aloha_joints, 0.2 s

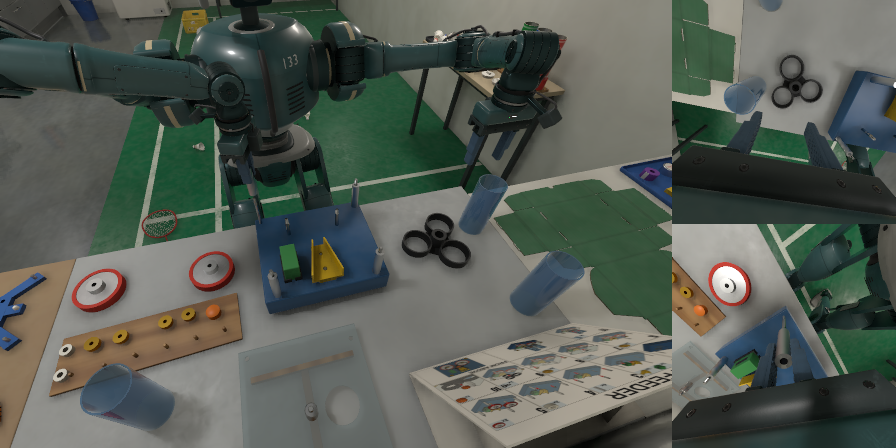R joints 125 32 -104 138 -65 72 32, 248 -87 236, 0 0 -100, -92 39 0, 19. L joints 105 73 -85 98 97 -109 22, 417 412 292, 0 0 -100, -7 -100 0, 60. Torso joints 357. Base. Camera 826 -76 693, -62 22 -76, 32 95 1
[1.834, 1.280, -1.482, 1.715, 1.701, -1.896, 0.389, 0.54, 2.190, 0.552, -1.813, 2.415, -1.132, 1.262, 0.556, 0.17, 0.357, 0.000, 0.000, 0.000]

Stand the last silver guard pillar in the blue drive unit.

[1.834, 1.280, -1.482, 1.716, 1.701, -1.896, 0.390, 0.54, 2.182, 0.546, -1.821, 2.417, -1.148, 1.253, 0.563, 0.00, 0.357, 0.000, 0.000, 0.000]
